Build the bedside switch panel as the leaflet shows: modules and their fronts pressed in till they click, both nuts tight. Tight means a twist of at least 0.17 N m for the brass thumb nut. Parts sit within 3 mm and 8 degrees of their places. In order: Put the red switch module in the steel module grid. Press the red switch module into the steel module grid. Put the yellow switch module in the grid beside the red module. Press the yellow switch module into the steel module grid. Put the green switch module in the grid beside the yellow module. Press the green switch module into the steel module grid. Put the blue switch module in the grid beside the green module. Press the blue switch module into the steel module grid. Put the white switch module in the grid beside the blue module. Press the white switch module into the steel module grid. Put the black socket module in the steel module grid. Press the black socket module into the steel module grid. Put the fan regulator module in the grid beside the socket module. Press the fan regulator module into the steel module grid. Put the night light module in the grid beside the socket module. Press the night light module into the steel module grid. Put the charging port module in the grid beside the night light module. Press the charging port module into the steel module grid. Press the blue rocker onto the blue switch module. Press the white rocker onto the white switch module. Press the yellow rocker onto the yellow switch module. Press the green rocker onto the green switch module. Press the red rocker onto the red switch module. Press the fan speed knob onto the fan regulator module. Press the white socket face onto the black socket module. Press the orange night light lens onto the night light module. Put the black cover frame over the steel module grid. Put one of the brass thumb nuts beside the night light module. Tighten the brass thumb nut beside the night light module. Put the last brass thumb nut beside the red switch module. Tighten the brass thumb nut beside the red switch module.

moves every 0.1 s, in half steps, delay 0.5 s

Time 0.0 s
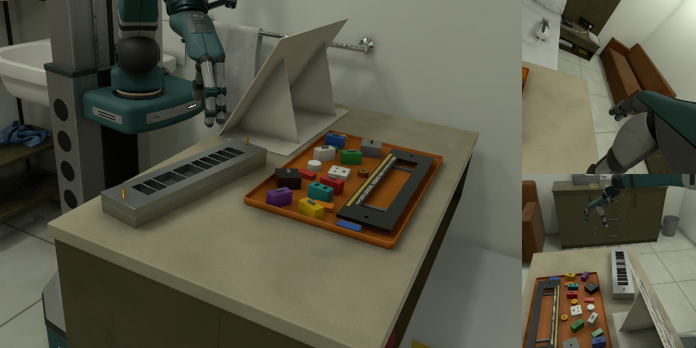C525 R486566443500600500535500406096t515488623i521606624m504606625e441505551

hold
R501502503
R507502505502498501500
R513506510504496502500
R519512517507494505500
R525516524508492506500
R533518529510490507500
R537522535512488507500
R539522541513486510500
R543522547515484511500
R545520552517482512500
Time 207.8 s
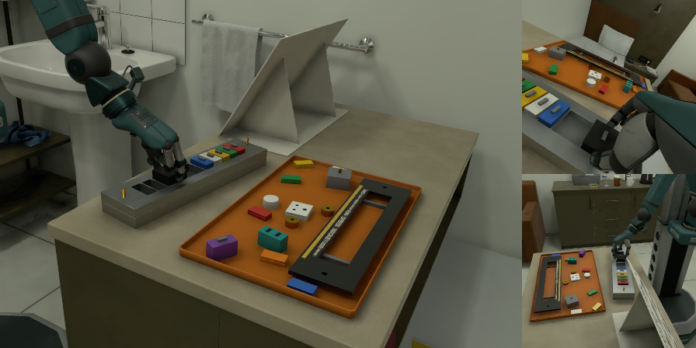C525 R467607468518596523580499439025t514519624i514573625m507545563e386484484

R503502499
R501504498
hold
R500506500
R501506498
R500504496
R498502495498500499500
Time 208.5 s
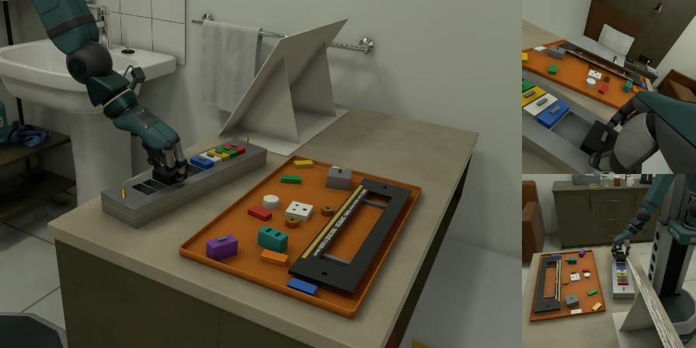C525 R467608468518596523580499439025t514518624i514571625m507545563e387485484

hold
R499498497
R499500497
R499504497
R499506497
hold
R500506500
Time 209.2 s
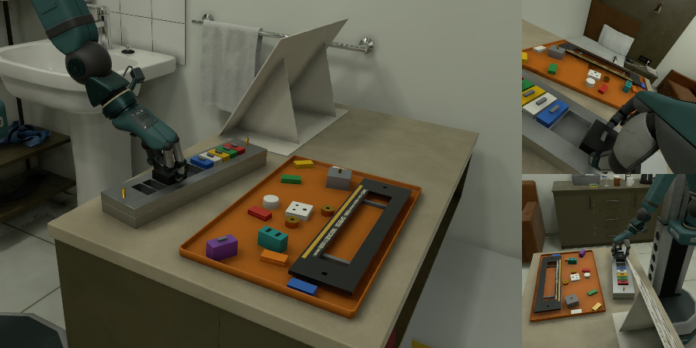C525 R467608468518596522580499440025t516518624i515572625m507545563e386485484

R500504500500500500500
R501502498
R499502497
R498500499
R500500500
R501502498
R501504498
hold
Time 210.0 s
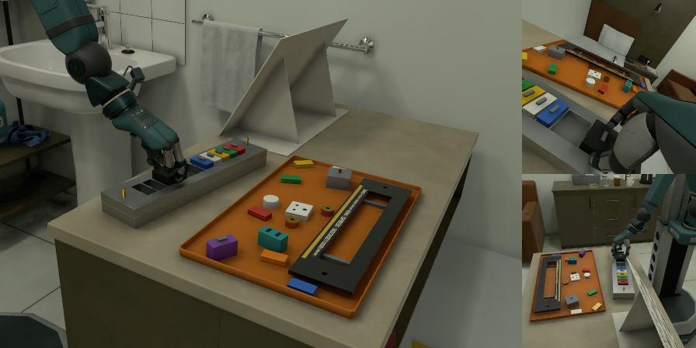C525 R467608468518596522580499439025t515518624i515572625m507545563e386485484

R500506500
R500504500
R501502498
hold
R500500500
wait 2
R501502498
R501504498
R501506498
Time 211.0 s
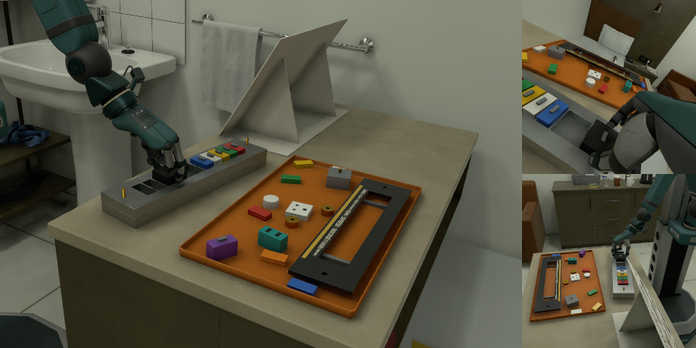C525 R467608468518596523580499439025t515518624i514572625m507545563e386485484

R502506501
R500504500
R501502498
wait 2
R501498498
R501500498
R502504496
R501506498
R501506498
